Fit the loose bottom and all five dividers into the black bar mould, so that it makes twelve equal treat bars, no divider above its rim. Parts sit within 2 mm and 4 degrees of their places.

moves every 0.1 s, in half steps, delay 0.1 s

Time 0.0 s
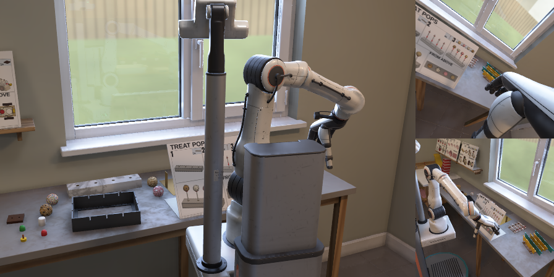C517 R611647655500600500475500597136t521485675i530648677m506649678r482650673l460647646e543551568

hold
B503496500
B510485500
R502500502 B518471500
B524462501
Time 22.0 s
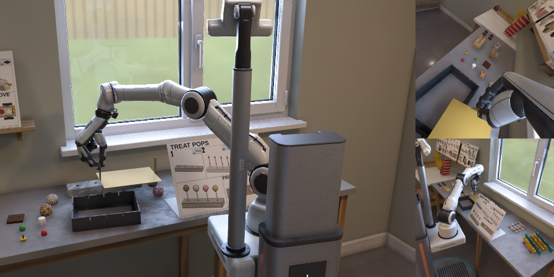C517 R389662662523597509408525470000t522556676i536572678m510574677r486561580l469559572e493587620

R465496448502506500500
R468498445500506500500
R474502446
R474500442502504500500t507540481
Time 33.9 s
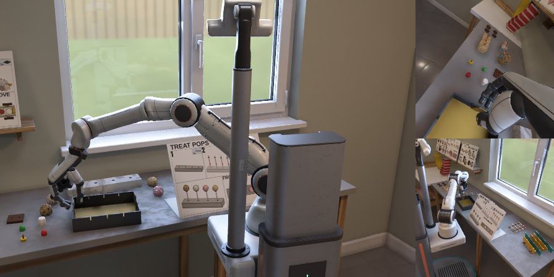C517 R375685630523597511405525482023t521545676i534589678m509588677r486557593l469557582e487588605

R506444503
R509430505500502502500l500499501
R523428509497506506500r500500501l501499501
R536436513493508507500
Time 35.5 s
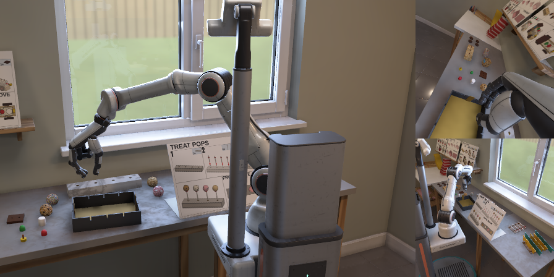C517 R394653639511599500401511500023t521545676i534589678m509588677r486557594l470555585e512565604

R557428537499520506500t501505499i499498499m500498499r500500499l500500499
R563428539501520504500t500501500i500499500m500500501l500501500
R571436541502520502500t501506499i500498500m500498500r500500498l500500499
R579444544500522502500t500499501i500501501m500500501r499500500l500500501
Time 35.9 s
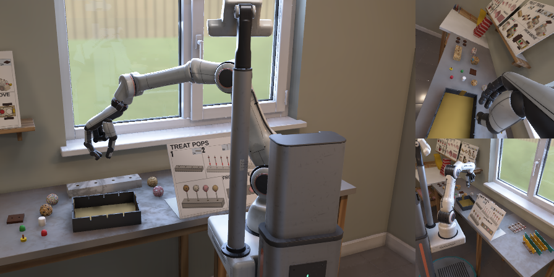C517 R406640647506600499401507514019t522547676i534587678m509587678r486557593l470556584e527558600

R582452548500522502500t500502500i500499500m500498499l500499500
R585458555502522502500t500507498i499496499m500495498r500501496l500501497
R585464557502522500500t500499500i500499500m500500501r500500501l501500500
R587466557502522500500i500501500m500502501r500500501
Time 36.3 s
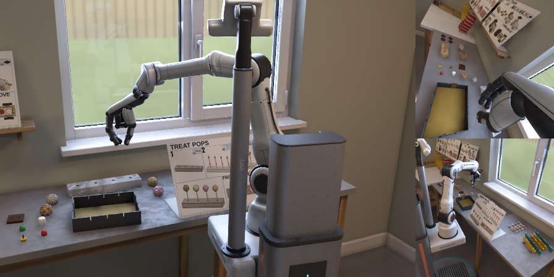C517 R424631658503600498405503531011t522552675i533584677m509584677r486557591l470556582e540553596

R585472553502520500500i501502501m500503501l500500502
R584478549500520500500t500497501m500500499l500500501
R582484550500520500500t500503499i500498499m500497499r500500499l500500499
R583486554502520500500t500500501i500499500m500499501r500500501l501500500
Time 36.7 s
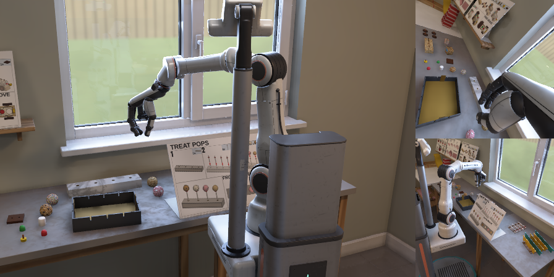C517 R442626670500600498411501546018t521547676i534586678m509585677r486557593l470555584e550552591

R585486557502518498500t500505499i499497499m500499500r500500499l501500499
R587484557502518498500t500499501i500500501m500501501r500500501l500500501
R589488553502520498500
R590494547502520498500
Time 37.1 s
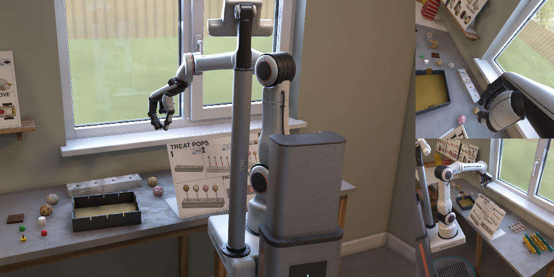C517 R463624683499600499420499560016t521548677i534585678m509585678r486557594l469555585e555551586

R594498550500518498500
R593498554500518498500m500499500
R593500556501520496500
R593498554501520496500
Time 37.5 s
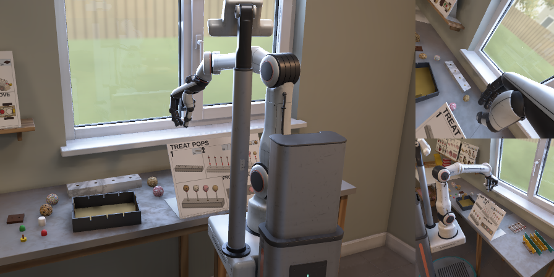C517 R483624695499600499429500571016t521548677i534585678m509585678r486557594l469555585e557551583

R593498554503518496500
R591500554502518498500
R589504553500518498500
R592504552501518496500t500501500i500499500
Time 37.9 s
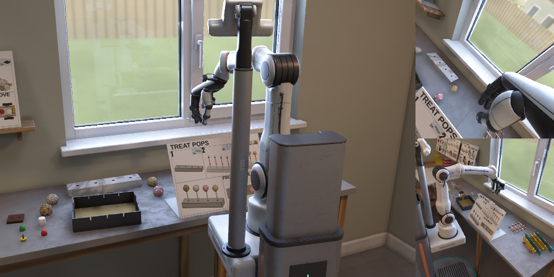C517 R500624705498600499438499579016t521548677i534585678m509584678r486557594l469555585e556551584

R590502551501518496500
R592500552500518498500
R594502550500518498500
R598502551503518496500
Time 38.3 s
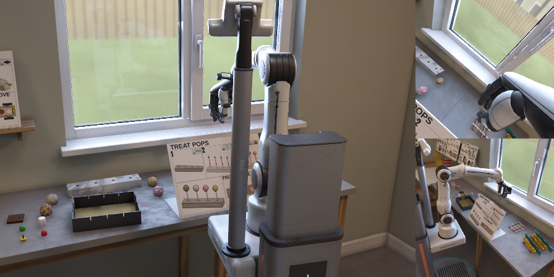C517 R522624717499600499451500587015t522549677i534584678m509584678r486557594l469555585e556551588

R594504550503516496500
R592502552500516498500
R591502554500516498500
R592502552500516498500
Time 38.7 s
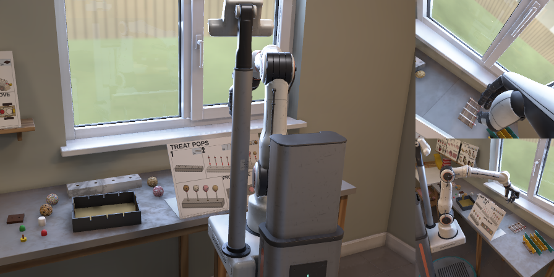C517 R542625729499600499462501592015t522549677i534584678m509584678r486557594l469555585e556552597

R590508549502514498500
R588516551502514498500
R583526552502514498500
R579536552502514498500
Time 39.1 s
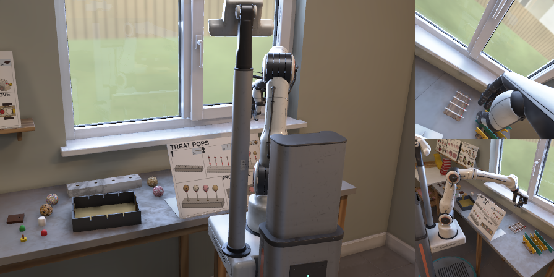C517 R561630741498600499472500596015t522549677i534584678m509584678r486557594l469555585e560554607

R578540550500512498500
R578542548503510496500
R578546548503510496500
R576550547502510498500
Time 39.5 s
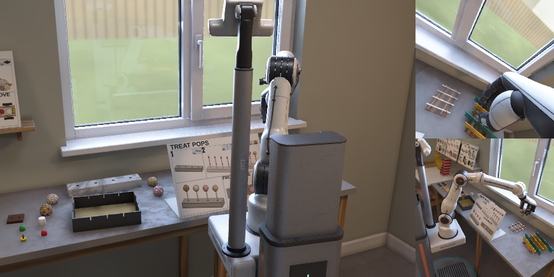C517 R579640752499600498479501598015t522549677i534584678m509584678r486557594l469555585e565559620

R570558545502510498500
R567570540502508498500
R560576535502506498500
R554578530502506498500
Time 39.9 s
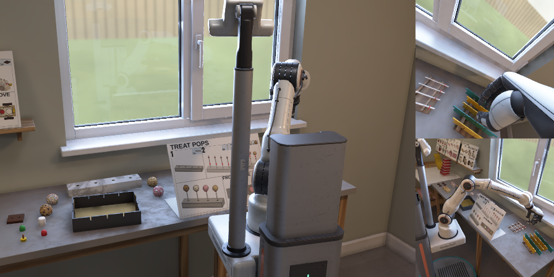C517 R591653759499600498484502599015t522549677i534584678m509584678r486557594l469555585e571566632

R541582524504506499500
R532584519
R522582513502502498500
R513572510
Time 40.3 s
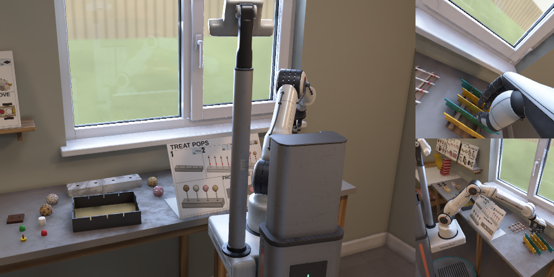C517 R600673765499600498487501599015t522549677i534584678m509584678r486557594l469555585e576573640

R505556505
R504540503
R502520500
hold
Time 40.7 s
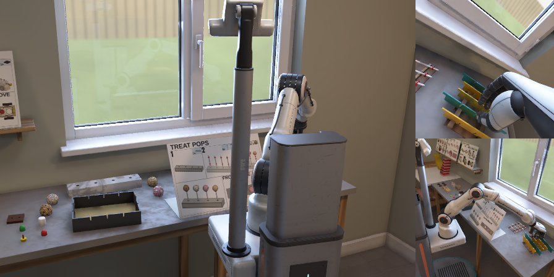C517 R601681766500600499487501599015t522549677i534584678m509584678r486557594l469555585e578577643

R498498498
hold
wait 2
R496498497
hold
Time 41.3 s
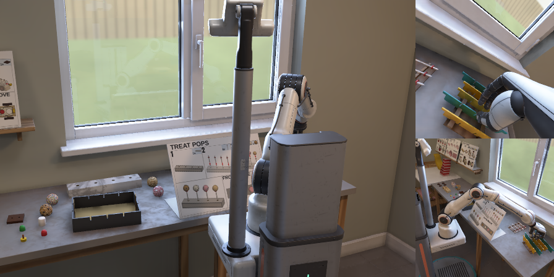C517 R601681766500600499487501599015t522549677i534584678m509584678r486557594l469555585e577577643

R496496497
hold
hold
hold
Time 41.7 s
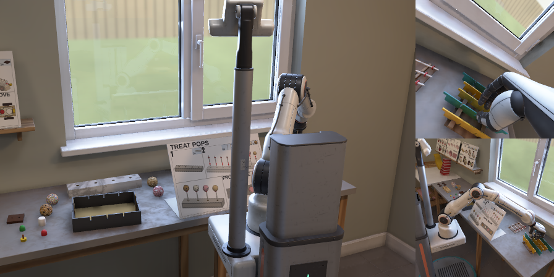C517 R600681765500600499487501599015t522549677i534584678m509584678r486557594l469555585e577576643

R502512500
R506524503
R506530503
R506526501
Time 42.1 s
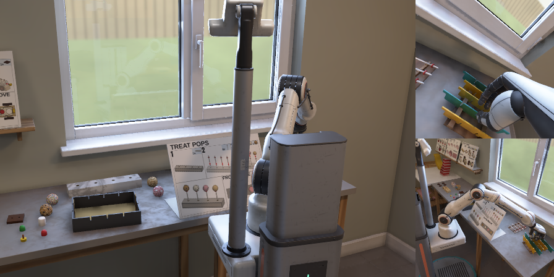C517 R601686766500600499487501599015t522549677i534584678m509584678r486557594l469555585e578579645

R502514498
hold
hold
hold
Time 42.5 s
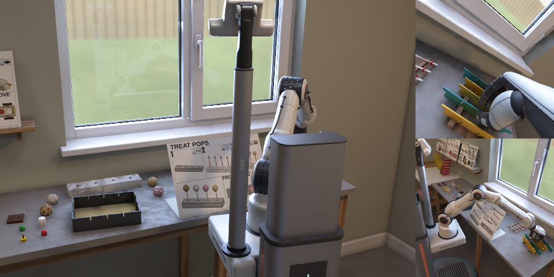C517 R601687766500600499487501599015t522549677i534584678m509584678r486557594l469555585e579579646

hold
R500504498
R498508498
R499510496
R499508496
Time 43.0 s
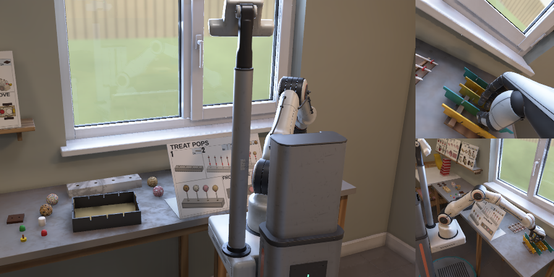C517 R601689766500600499487501599015t522549677i534584678m509584678r486557594l469555585e579580646

R499508496
R498508498
R500508498
R501510496
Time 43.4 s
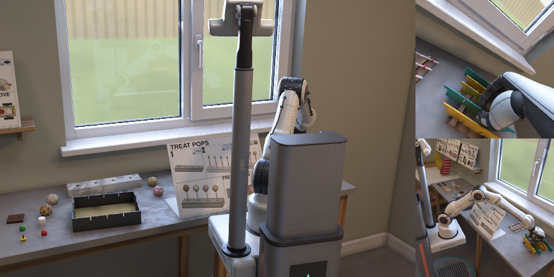C517 R601691766500600500487500599014t522549677i534584678m509583678r486557594l469555585e579580646

R498498498m500501500
hold
hold
R501498496
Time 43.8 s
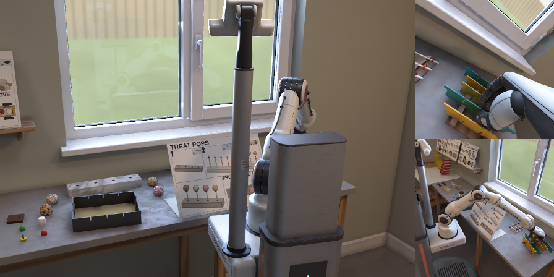C517 R601691766500600500487500599014t521548677i534584678m509584678r486557594l469555585e579580646

hold
hold
Rm500501501
R498498498502500500500t500504500i500496500m500497501
R499498496504500501500t500507498i500496499m500498499r500500499l501500499
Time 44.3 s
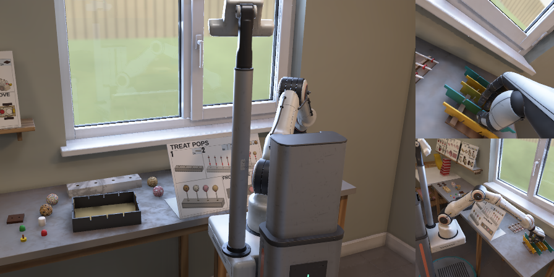C517 R601691766500600500487500599013t522549677i534584678m509584678r486557594l469555585e579580646

R501496496508500501500t502519494i498490497m499491496r500501496l501501497
R501496496510500501500t503530488i497485494m499486493r500500496l501501496
R501498496508500501500r500500496l501501496
R500500498t502521492r500500496l501501496
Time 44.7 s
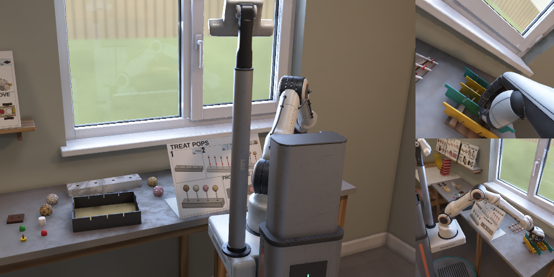C517 R601690766499600505487494599000t522560674i533578677m508578676r486557591l470556581e579578645

Rt502519493i498489496m500491496r500500496
Rt502516494i498490497m500493497r500501496l500501497
Rt501512496i499493498m500495498r500501496l500501497
Rt501508497i499495498m499496498r500501496l500501497
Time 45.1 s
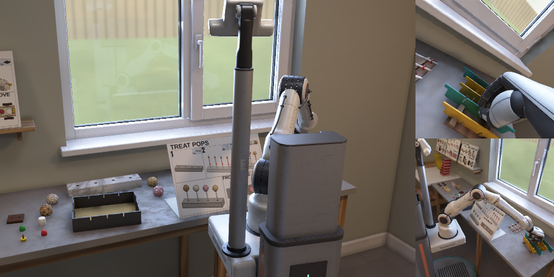C517 R602690766499600506487494599000t522560674i533578677m509578676r486557586l470558577e579578645

Rt500504498i500497498m499498499r500501496l500501497
Rt500499500i500499499m500501500r499501496l500501497
R498500498r499501497
R500502498t500503499i499497499m500499499r499502499
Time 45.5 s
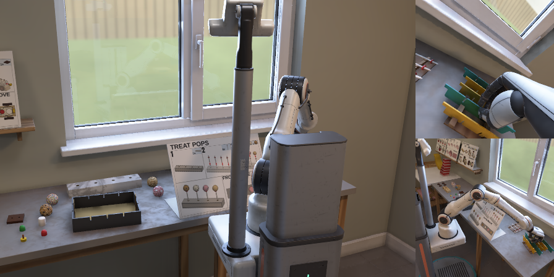C517 R602690766499600506487494599000t522558674i533579677m509579676r486559581l469559573e579578645

R500504498t501509497i499494498m500495498
R500504498t501512496i499493498m499494498r500502499
R500498498t501513496i499492498
hold
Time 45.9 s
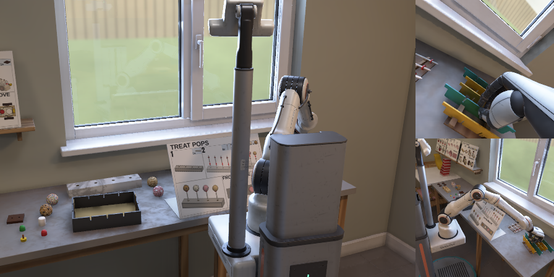C517 R602691766499600506487494599000t522559674i534578677m508578676r486561580l469559573e579579645

Rt501513495i498492497m500494497
Rt501514495
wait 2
Rt501510497i499494498m500496499
Rt500503499i500498499m500499499
Rt500499500i500501500m500501500
Rt500499500i500501500m500501500
Rt500498500i500502500m500502500
hold
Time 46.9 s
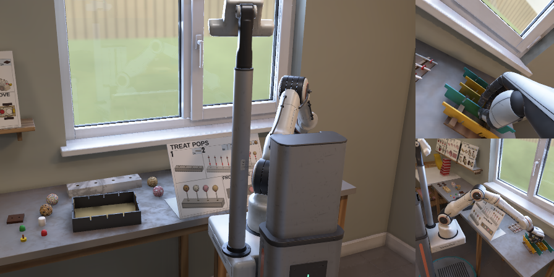C517 R602691766499600506487494599002t522557675i533580677m509580676r486561580l469559573e579579645

R498498498
R498496498504502501500m500499500
R498496498506500501500
R501496496506500501500
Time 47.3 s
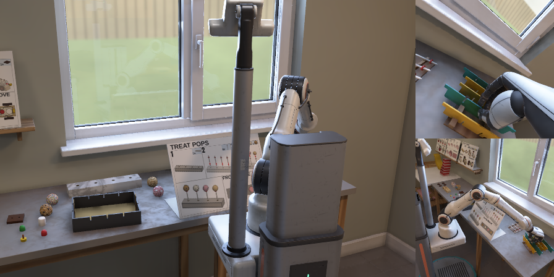C517 R602691766498600509487491599003t522556675i534581677m509580676r486561580l469559573e579578644

R501496496508500501500
R499496496510500501500
R499500496510500501500
hold
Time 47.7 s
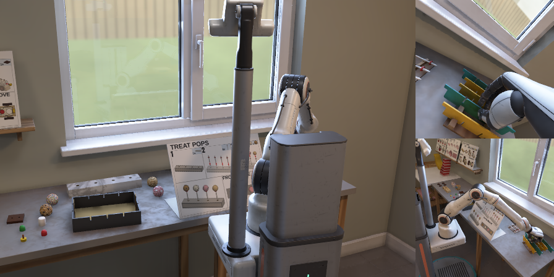C517 R601690766498599515487485598003t522556675i534581677m509580676r486561580l469559573e580577643

hold
hold
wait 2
R501498494t500501499
hold
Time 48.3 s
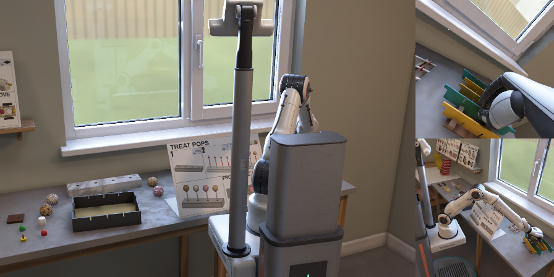C517 R602691766497599515488485598003t522556675i534581677m509580676r486561580l469559573e580577643

R499500496
R498504498
R498504498
R498504498t500500501
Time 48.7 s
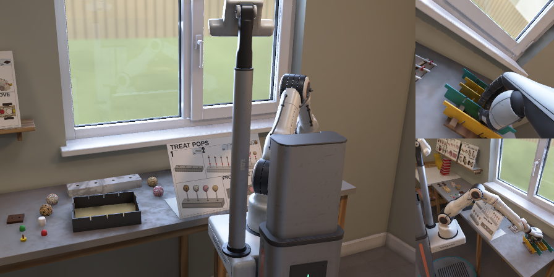C517 R602692766498599515488485598002t522557674i534581677m509580676r486561580l469559573e580577643

R499502496
R499504496
hold
R500504498
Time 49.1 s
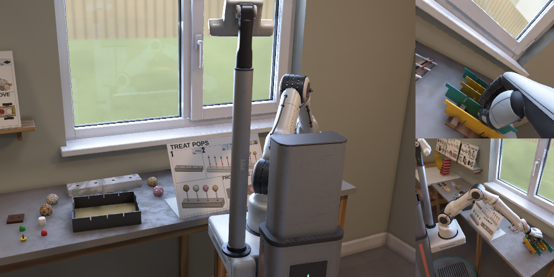C517 R601692765497599515488485598003t522556675i534581677m509580676r486561580l469559573e580577643

hold
R498502500m499500499
Rt500501499
R498500498
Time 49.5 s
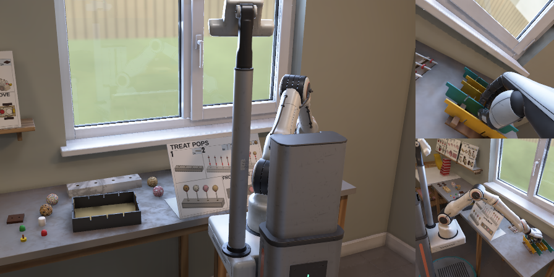C517 R601693766498599515487485598003t522556675i534581677m508579675r486561580l469559573e580578643

R500498498
R500496498
Rm501501501
hold
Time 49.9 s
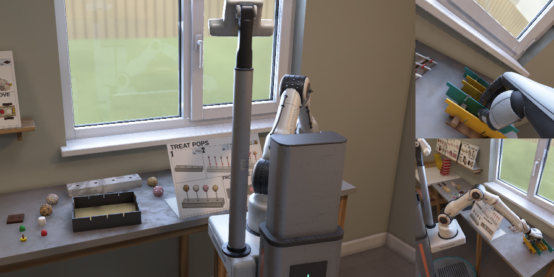C517 R601693765497599515488485598003t522556674i534581677m508580675r486561580l469559573e580578643

Rt501501500
hold
Rt500499502i500497501m500499502r500496514l501496512
Rt499494502
